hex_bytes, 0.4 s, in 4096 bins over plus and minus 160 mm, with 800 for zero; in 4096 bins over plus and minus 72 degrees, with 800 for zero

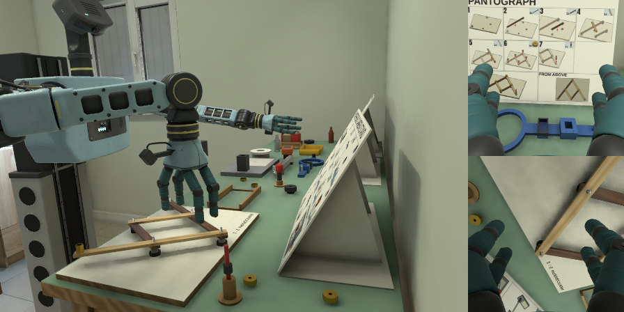R -100 221 623, -1 100 0, -72 -1 69, 88, tips 19 -53 132, 19 51 133, -19 52 133, -19 -51 133. L 238 161 1337, 93 13 -35, -35 0 -94, 112, tips 19 66 131, 19 -66 131, -19 -66 131, -19 66 131. Base. Camera 326, -1 20 98, 100 5 0

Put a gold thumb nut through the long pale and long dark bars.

7F375F7D97F88036465658007C27EC8008797F08008777F080078D7F0800800800800800800000800800800800800800800800800800800800800800800
